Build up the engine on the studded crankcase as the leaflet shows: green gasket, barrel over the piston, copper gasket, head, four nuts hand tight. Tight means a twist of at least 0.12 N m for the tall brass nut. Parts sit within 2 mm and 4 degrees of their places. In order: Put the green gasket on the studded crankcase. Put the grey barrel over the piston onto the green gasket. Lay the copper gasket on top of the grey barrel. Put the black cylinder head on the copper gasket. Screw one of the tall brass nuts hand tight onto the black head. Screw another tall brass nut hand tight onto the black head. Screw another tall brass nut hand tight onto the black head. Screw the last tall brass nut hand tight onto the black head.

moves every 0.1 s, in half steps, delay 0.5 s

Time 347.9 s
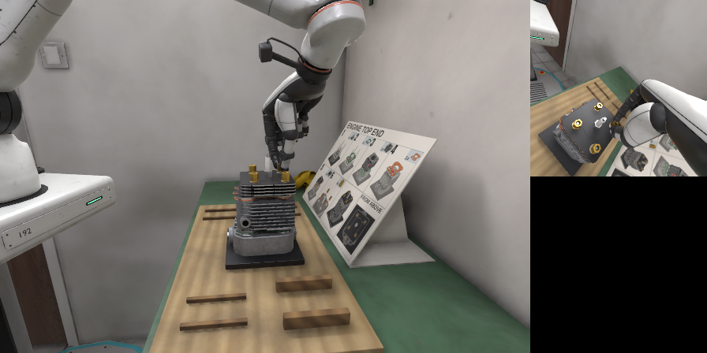C516 R507538405499600498469501595000t522552676i524581677m509562594r486558583l470558576e427443382

Rt502517494i502484494m500501499r500502499
R498496501500498497500t501513496i501488496r500501499
R498496501500486497500t500504499i500496499
R498496501499470498500t499500500i501501500m500499501r500499501l500500501
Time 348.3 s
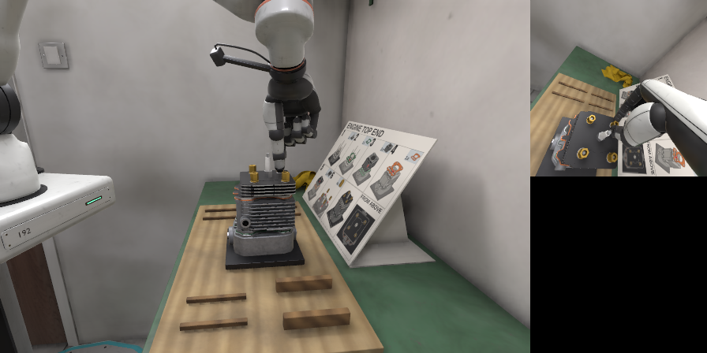C516 R507538405499600499522501598000t521552676i523582677m509563590r486559580l469559573e412431380

R498496501500442500500t500499500i501501500
R497498503500416500500t499499500i500502500
R497500500498402501500t499499499i499503500
R497502500498400504500
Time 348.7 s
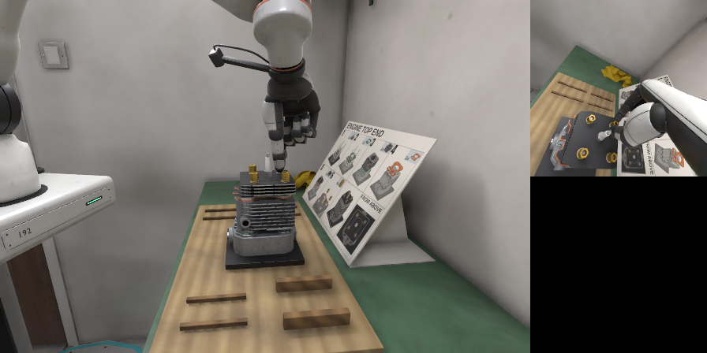C516 R507538405501600499520500598000t522552676i523582677m509564589r486561579l469559572e411430380

R497502500498402504500
R496504498497402503500i500499500
R496504495497402503500i500499500
R497504497497400503500t500498500i500501500m500500503r500499503l501498503
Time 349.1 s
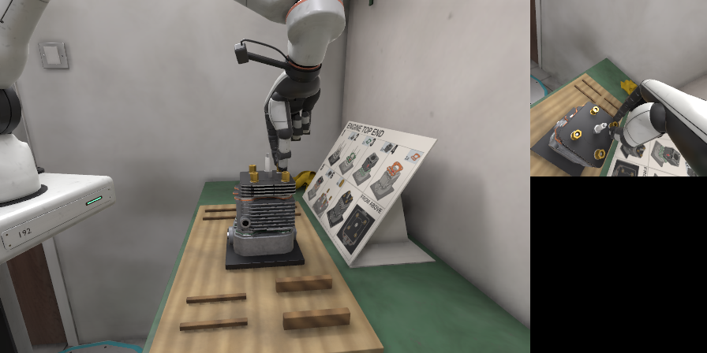C516 R507537405502600500472501596004t522548677i523584677m509563590r486560581l468559573e420437381

R497502497497402503500i500501500
R497500497496402501500m500500503r500498506l501498505
R496500495496410501500t500498501i499501501m500496506r500499506l501499505
R496498495496424501500m500496507r500499506l501499505
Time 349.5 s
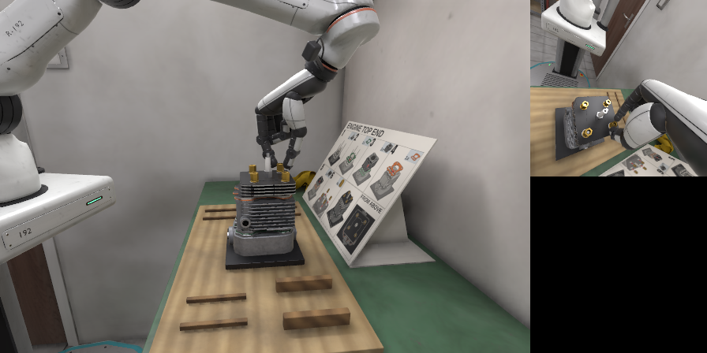C516 R507537405502600501414501551005t521548676i523585677m509563590r486560581l468559573e434451387

R496498495496454501500i499501500m499500510r500499506l501499505
Rr500500503
R497498497m500502505r500500503l500500503
R497498497499500498500m500501503
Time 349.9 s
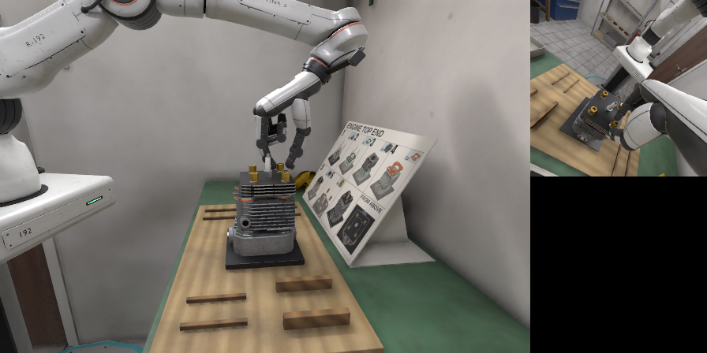C516 R507537405501600501402501481007t521546676i523586678m509563593r486558586l469557577e438458397

hold
Rl501500500
Rt500503500i500498500r500500501
Rt500505500i500496500
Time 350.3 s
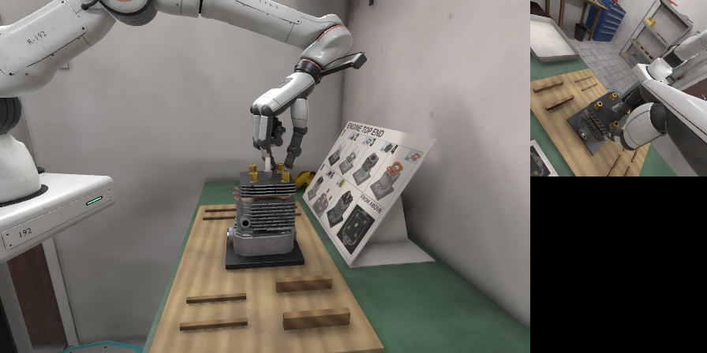C516 R507537405500600500411500455009t521545677i522588678m509561603r486557592l470556583e435455402

R496498498500502500500
R497498500500508500500t500501500i500498500
R499498498500518500500t501508498i501493498m500500499r500500498l500500499
R499500498500544500500t502517495i503485495m500499495r500500496l500500496
R497500500502572499500t503523492i504479492r500500496l501500496
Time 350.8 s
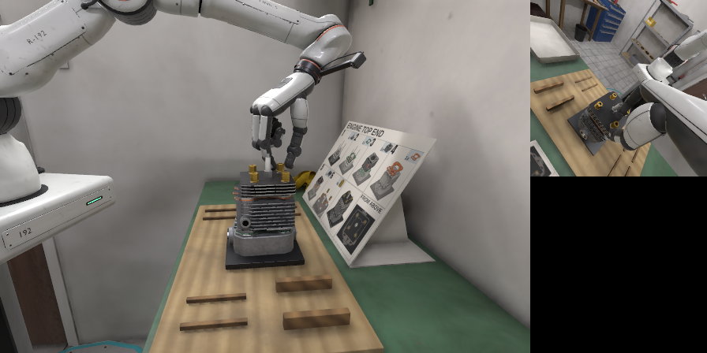C516 R507537405501600499411500455007t521546677i522587678m509562605r486557594l470556584e434455402

R499500498503590500500m500500495r500500496l501501496
R496500498503596500500t502519493m500500495r500500496l501501496
R496498498503598500500t502518494i502482494r500500496
R497498500504598499500m500500496r500501496l500501497
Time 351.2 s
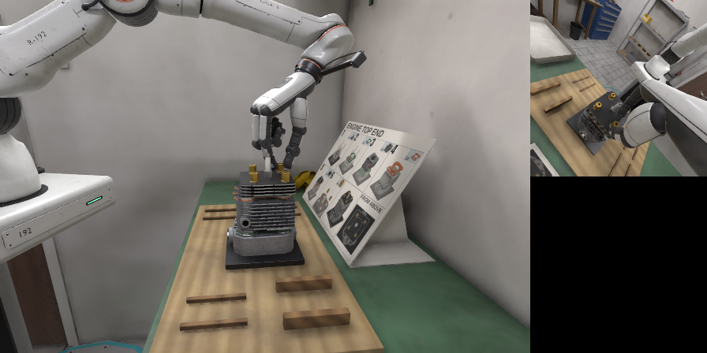C516 R507537405501600499406500465000t521551676i523583677m509562605r486557593l470556584e436457400

R497498500504598499500i502484494m500500496r499501496l500501497
R497496500503600497500t502517494i502485494m500500496r499501496l500501497
R499496498503600497500t502515495i502488495m500500496r499501496l500501497
R499496498502600496500t502514495i502489496m500501496
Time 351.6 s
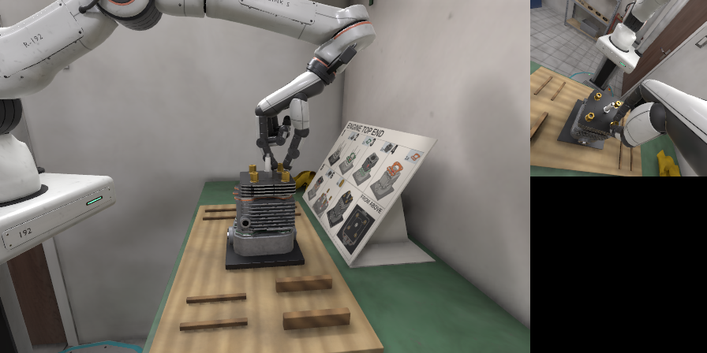C516 R507538405500600498405501532000t521552676i524581677m509562598r486557587l470557578e437456390

R499496498502598496500t502514496r500502498l500501498
R499496498503592495500t502517495i502486496m500502498
R499496498502558496500t502519494i502484495m500501498r500502499
Rr500502499
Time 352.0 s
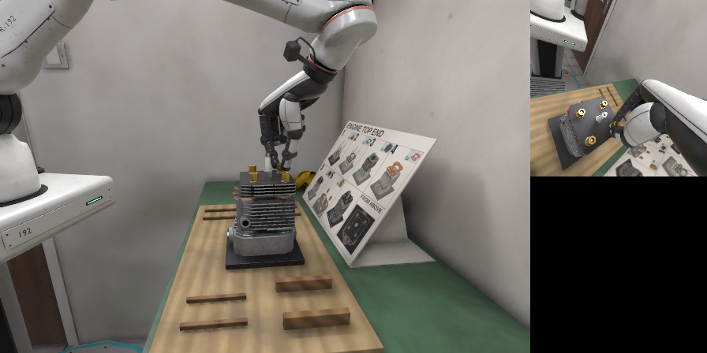C516 R507538405499600498444501583000t521552676i523581677m509562594r486558583l470558575e430447384

R500498500499502496500t502515495i502485495
Rt502513496i502489496
Rt501511497i501491497
R500498500500498500500t501507498i501494498
